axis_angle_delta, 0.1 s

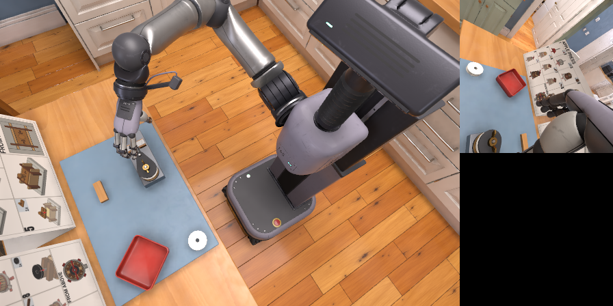R 469 -182 1072, 0 0 -100, 72 69 0, 81, tips 13 -10 103, 18 89 104, 3 90 105, -11 90 102. Base. Camera 442 142 1640, -23 -31 -92, -87 49 6

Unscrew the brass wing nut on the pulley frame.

position: 0.0 0.0 -2.7; thumb: 0.0 0.0 0.0; index: 0.0 0.0 0.0; middle: 0.0 0.0 0.0; ring: 0.0 0.0 0.0
base: 0.0 0.0 0.0
